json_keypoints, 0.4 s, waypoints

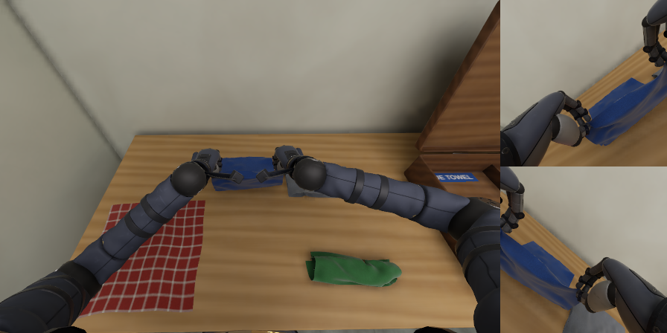R 553 -94 152, 26 5 -96, 95 14 26, 0, tips 16 40 123, 23 55 125, 6 53 124, -10 42 56, -22 42 51. L 541 109 152, 26 -2 -97, -97 4 -26, 0, tips 15 -41 122, 23 -57 125, 6 -55 124, -10 -43 56, -22 -42 51. Base. Head 0 50. Camera 127 0 670, 64 0 -77, 0 -100 0
{"right": {"points": [522.4, -99.6, 268.1, 543.8, -95.1, 149.7, 562.9, -92.3, 154.9], "thumb": [16.0, 40.2, 122.9], "index": [23.5, 55.1, 125.1], "middle": [5.8, 53.4, 124.2], "ring": [-10.1, 42.5, 56.0], "little": [-21.8, 41.8, 50.6]}, "left": {"points": [510.3, 111.9, 267.9, 531.7, 109.6, 149.4, 551.0, 108.9, 154.6], "thumb": [15.4, -41.5, 122.1], "index": [22.9, -56.6, 124.6], "middle": [5.6, -54.9, 124.1], "ring": [-10.1, -43.4, 55.6], "little": [-22.0, -42.1, 50.9]}, "base": [0.0, 0.0, 0.000], "head": [0.000, 0.872]}

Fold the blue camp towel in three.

{"right": {"points": [502.6, -98.0, 330.0, 543.1, -93.8, 216.7, 561.3, -91.3, 225.1], "thumb": [16.3, 48.3, 119.7], "index": [22.3, 49.3, 123.1], "middle": [5.6, 49.5, 122.2], "ring": [-10.6, 42.0, 56.6], "little": [-21.4, 41.5, 50.9]}, "left": {"points": [493.3, 113.6, 330.6, 533.8, 111.4, 217.2, 552.0, 110.4, 225.4], "thumb": [15.7, -47.5, 119.9], "index": [22.3, -53.0, 123.4], "middle": [5.5, -52.4, 122.7], "ring": [-10.1, -43.0, 55.6], "little": [-21.3, -41.3, 51.6]}, "head": [0.000, 0.875]}
